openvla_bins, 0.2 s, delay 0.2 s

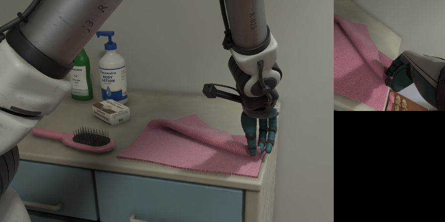R 180 79 942, 4 92 38, 35 -37 86, 3, tips 16 42 122, 22 60 125, 4 59 125, -13 58 122. Camera 1305, -4 -92 -38

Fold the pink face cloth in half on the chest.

127 115 124 128 128 128 96 128 130 127 128 126 128 128 127 129 128 128 128
